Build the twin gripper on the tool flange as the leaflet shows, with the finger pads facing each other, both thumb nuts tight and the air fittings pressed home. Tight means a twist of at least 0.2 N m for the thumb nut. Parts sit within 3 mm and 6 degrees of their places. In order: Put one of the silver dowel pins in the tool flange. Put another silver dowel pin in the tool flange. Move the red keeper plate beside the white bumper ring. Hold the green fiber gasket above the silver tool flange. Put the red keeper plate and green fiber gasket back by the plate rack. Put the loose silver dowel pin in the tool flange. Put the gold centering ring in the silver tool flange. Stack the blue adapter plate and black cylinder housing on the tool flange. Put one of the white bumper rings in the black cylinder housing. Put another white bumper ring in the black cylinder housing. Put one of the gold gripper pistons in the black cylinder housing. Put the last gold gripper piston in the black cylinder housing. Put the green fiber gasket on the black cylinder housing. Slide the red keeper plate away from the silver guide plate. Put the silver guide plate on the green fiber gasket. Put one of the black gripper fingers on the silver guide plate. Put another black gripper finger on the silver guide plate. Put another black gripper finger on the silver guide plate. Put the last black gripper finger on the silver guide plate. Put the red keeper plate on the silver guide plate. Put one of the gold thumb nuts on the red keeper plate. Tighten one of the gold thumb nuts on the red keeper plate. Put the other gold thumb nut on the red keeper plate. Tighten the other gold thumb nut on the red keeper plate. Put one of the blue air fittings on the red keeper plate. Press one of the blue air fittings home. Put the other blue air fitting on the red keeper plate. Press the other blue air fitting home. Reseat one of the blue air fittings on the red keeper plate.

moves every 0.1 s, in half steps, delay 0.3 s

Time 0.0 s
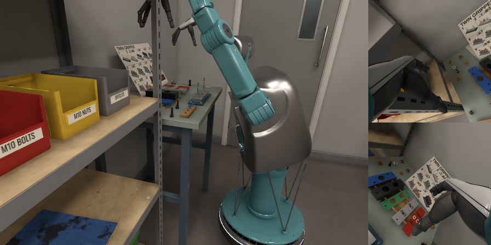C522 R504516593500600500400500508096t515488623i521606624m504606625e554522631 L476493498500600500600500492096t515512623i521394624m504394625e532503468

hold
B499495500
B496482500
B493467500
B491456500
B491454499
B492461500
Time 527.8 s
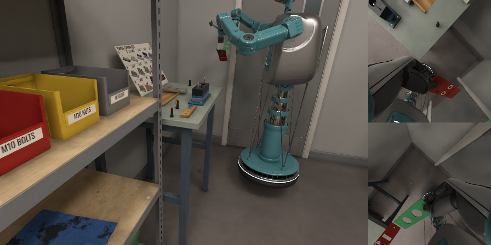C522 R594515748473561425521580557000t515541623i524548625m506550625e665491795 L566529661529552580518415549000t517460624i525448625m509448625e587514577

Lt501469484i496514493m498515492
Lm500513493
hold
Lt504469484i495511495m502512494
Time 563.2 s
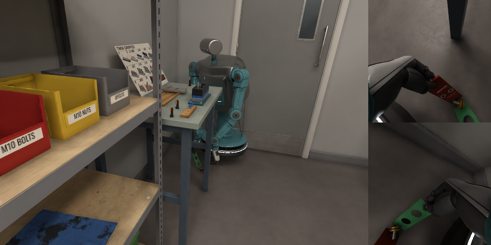C522 R533766728525594476436535568000t515541623i524547625m506549625e533647752 L569767688465587534440451563000t516460624i525448625m506448624e608651689

R502500499 L495500507
L496500506
Rt503530484m499484489e498502501 L497500504
hold
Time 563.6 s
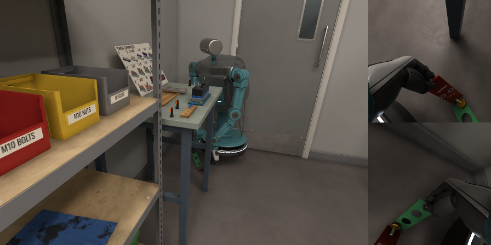C522 R533766728525594476436535568000t515541623i524547625m506549625e534647751 L568766689465587534440451563000t517460624i525448625m506448624e607651689

hold
Lt505470485
hold
L496500502
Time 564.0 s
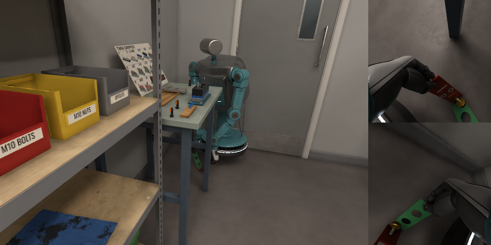C522 R533766728525594476436535569000t515541623i524547625m506549625e534647750 L568766690465587534440451563000t517460624i525448625m506448624e607651690

L497500504
R502500499 L495500504
L495502504
R503500496 L495502504
L495502504
hold
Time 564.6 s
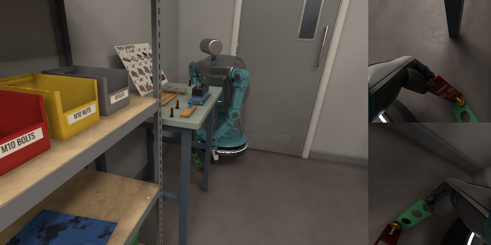C522 R533766728525594476436535569000t515541623i524547625m506549624e534647750 L567766691465587534440451563000t517460624i525448625m506448624e607651690

R502500499 L497500504t504471485m499514492
L498500505
R500502500495500494500 L500502504504500505500
R498504501488500488500 L501504502511500510500
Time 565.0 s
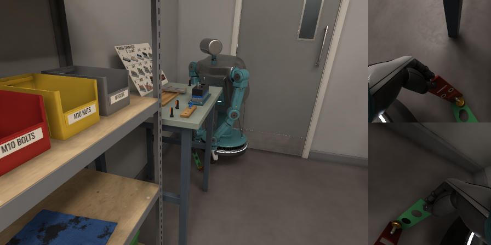C522 R534766727525594476436535569000t515541623i524547625m506549624e535646749 L566766691465587534440451563000t517460624i525448625m506448624e605651690

R499502503483500484500 L500504500515500513500
R501502502480502481500 L498502501517500516500
R498502501480502481500 L500502500518502518500
R498502501480500481500 L500504500520502519500
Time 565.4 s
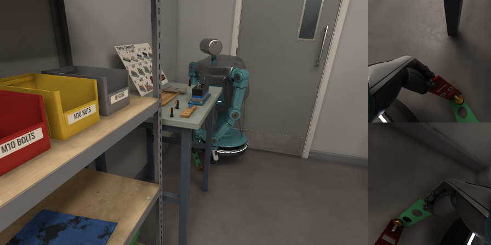C522 R533766728530591471438542566000t515541623i524548625m506549624e530649756 L566767691461584538442446561000t516460624i525448625m506448624e607651690

R498502501481500483500 L502504499519500517500
R499504503481500485500m499485491 L500502500517500516500t504468485m499512494
R499502503484500485500 L500502500516502515500
R498502501488500488500 L502500499512500512500
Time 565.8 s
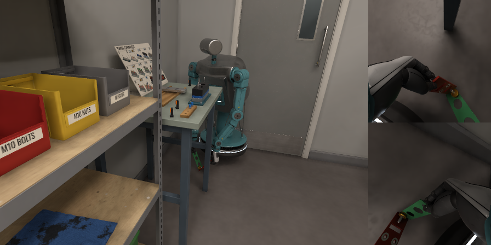C522 R533766727543579457446561559000t515540623i524547625m506548624e522651769 L566767692450571550451430552000t516462624i525449625m506449624e611651685

L499500498t504465483i494516492m497512493
hold
L498498501
hold
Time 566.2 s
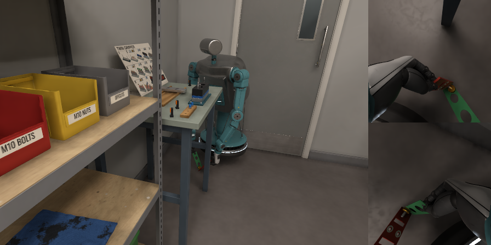C522 R533767728548572451451569553000t515539624i524547625m506548624e520651771 L566767691445563555457423546000t517463625i525450624m508449624e610651682

L501498502
R502498499
R502496499497500499500 L501496502501500502500
R501494502 L502494504
R502492504498500501500 L502492504500502504500e521500492
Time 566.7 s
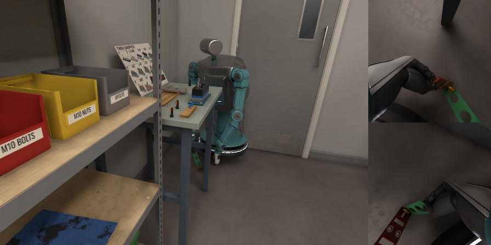C522 R533767728549572451451569553000t515539624i524547625m506548624e520651771 L566767691445563555457422546000t516463625i525450625m506449624e610651682

R504492503496500502500 L502490504
R504490503m499487492 L504488503500500504500
R504490503496500502500 L504488505
R506490504495500503500 L503488505498500505500
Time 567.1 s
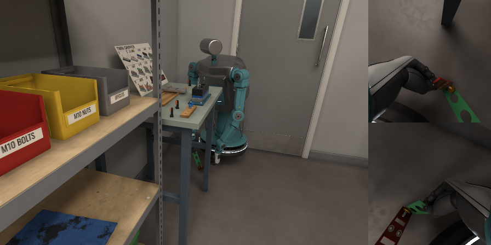C522 R534765728548572450451569553000t515539624i524547625m506548624e520651773 L566766692445563555458422547000t516463625i525450625m506449624e613651681

R505488502 L502488504t505465482i494515492m499511494
R502488504496500502500 L504488505497500504500
R504492503496500502500 L503488505
R504494503496500502500 L502490504499500503500
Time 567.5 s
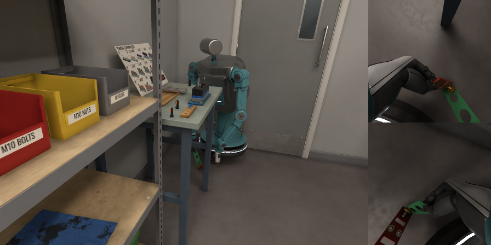C522 R534763728547572449450570551000t515539624i524547625m506548624e520651778 L567764692443562554460422548000t516463625i525450625m506449624e618651682

R503494501
R503496501 L501496502m498513493
hold
L500500500501500502500
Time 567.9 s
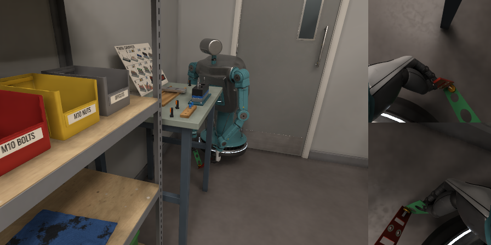C522 R535761729545572447448569550000t515539624i524547625m506548624e520650782 L568761693443563553461422549000t516463625i526451624m507448624e623650684

Lm503510495
hold
hold
Rt504533483 L500498500501500502500
